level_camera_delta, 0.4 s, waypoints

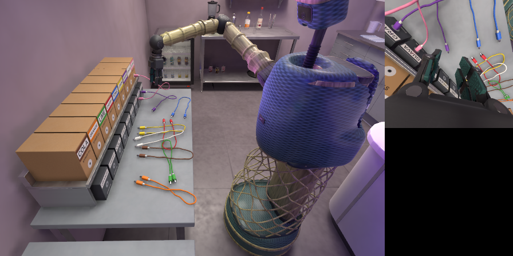R -230 568 1235, -11 99 -7, 64 2 -77, 44. Base. Camera 1637, 0 61 79, 100 -1 0

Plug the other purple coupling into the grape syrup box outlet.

R494596495500455498501 B500500500
